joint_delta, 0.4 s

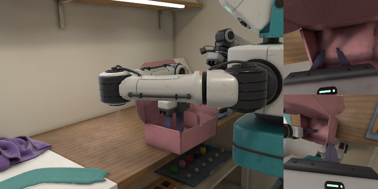R joints 89 62 -63 129 115 -89 72, 325 -151 150, 0 39 -92, -3 -92 -39, 0. L joints 89 28 -89 116 89 -91 86, 363 68 15, 1 0 -100, -4 -100 0, 48. Torso joints 308. Base. Camera -168 806 380, 67 -72 -20, -74 -67 -4

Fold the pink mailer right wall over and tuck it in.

R537403473449468452547501 L490500490498487510498500 T499 B500500500
